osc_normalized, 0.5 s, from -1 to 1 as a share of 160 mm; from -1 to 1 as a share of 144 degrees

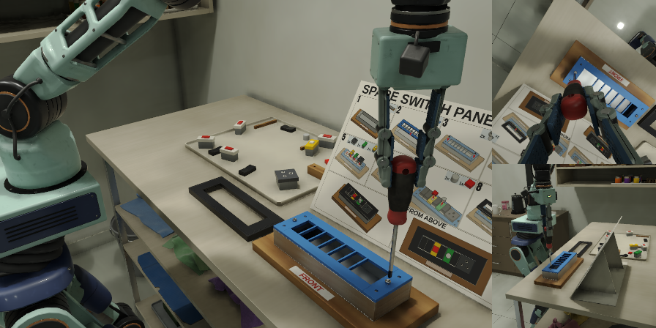R 394 -527 262, 0 1 -100, -77 63 0, 31. Base. Camera -73 -866 545, 49 76 -44, 82 -56 -6

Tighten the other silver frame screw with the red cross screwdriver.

[0.016, 0.015, 0.003, -0.003, -0.001, 0.433, 0.68, 0.000, 0.000, 0.000]
